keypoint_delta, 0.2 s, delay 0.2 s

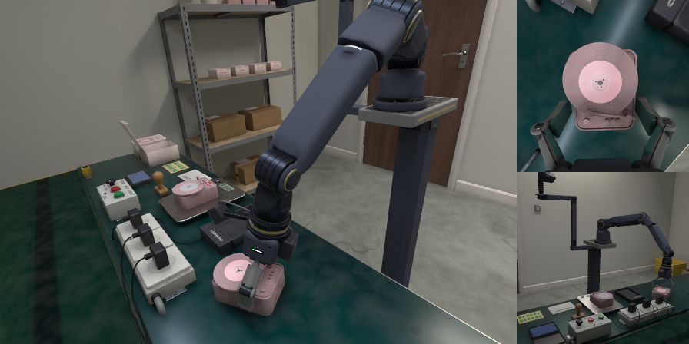R -32 378 370, -20 98 9, 40 0 92, 96. Camera 407, -3 41 91, 100 8 0

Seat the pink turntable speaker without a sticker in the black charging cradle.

R500500500509500521493501479
